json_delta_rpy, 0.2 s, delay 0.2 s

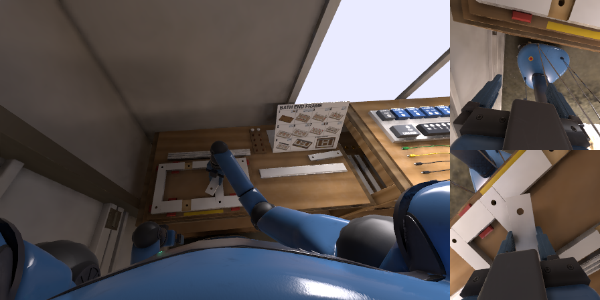R 444 18 890, -22 12 -97, 49 87 -1, 44. L 174 220 924, 0 0 -100, 0 -100 0, 94. Base. Head -4 56. Camera 101 -5 1682, 56 -4 -83, -7 -100 0

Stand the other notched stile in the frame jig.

{"right": {"position": {"x": -15.6, "y": 43.4, "z": 0.4}, "rotation": {"roll": 0.0, "pitch": 0.1, "yaw": 7.7}, "grip": 0.37}}
